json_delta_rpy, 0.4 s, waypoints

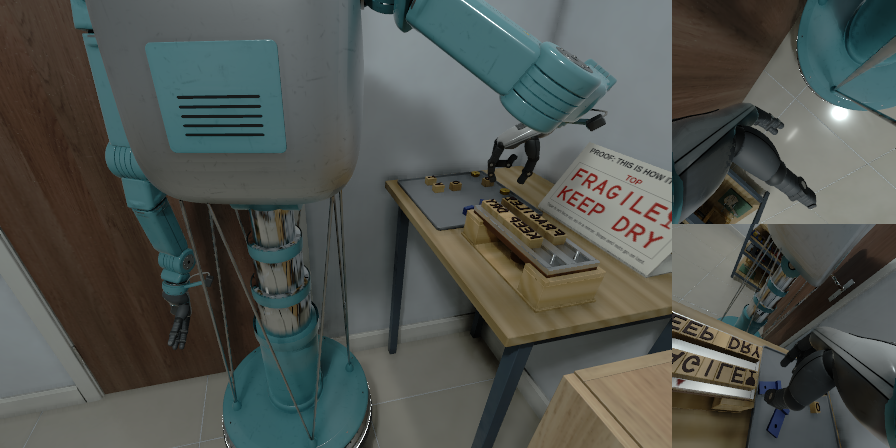R 98 -518 938, 0 0 -100, 13 99 0, 26, tips 15 18 124, 15 76 125, 7 43 74. L -74 279 542, -82 -3 -57, -54 -29 79, 96, tips 15 12 123, 21 -106 124, 4 -106 125. Base. Camera -648 -204 1268, 85 8 -52, 8 -100 -3

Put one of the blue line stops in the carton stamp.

{"right": {"position": {"x": 29.3, "y": 0.5, "z": -0.4}, "rotation": {"roll": 0.1, "pitch": 0.1, "yaw": 25.9}, "thumb": {"thumb_x": 0.1, "thumb_y": -0.6, "thumb_z": 0.0}, "index": {"index_x": -0.1, "index_y": -0.3, "index_z": -0.2}, "middle": {"middle_x": 0.0, "middle_y": 0.0, "middle_z": 0.1}}, "left": {"position": {"x": 0.2, "y": 0.1, "z": 0.0}, "thumb": {"thumb_x": 0.0, "thumb_y": -0.1, "thumb_z": 0.0}}}
